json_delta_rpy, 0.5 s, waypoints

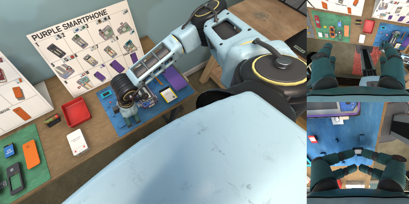R 342 -103 860, 2 11 -99, -99 17 0, 11, tips 19 -13 109, 19 14 109, -19 9 107, -19 -9 107. L 509 172 1317, 0 0 -100, 0 -100 0, 112, tips 19 66 131, 19 -66 131, -19 -66 131, -19 66 131. Base. Head -40 64. Camera 103 -43 1461, 33 -28 -90, -65 -76 0

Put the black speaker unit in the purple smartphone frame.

{"right": {"position": {"x": -5.8, "y": -113.6, "z": 6.1}, "rotation": {"roll": -0.3, "pitch": 0.0, "yaw": 1.2}, "grip": 0.00, "thumb": {"thumb_x": 0.0, "thumb_y": 2.7, "thumb_z": -1.4}, "index": {"index_x": 0.0, "index_y": -4.2, "index_z": -2.3}, "middle": {"middle_x": 0.0, "middle_y": 0.9, "middle_z": 0.4}, "ring": {"ring_x": 0.0, "ring_y": -0.9, "ring_z": 0.4}}, "left": {"position": {"x": -0.3, "y": -0.2, "z": 0.2}, "rotation": {"roll": 0.0, "pitch": 0.1, "yaw": 0.0}}, "base": {"forward": 0.0, "left": 0.2, "turn_left": 0.0}, "head": {"pan": 0.1, "tilt": -0.1}}
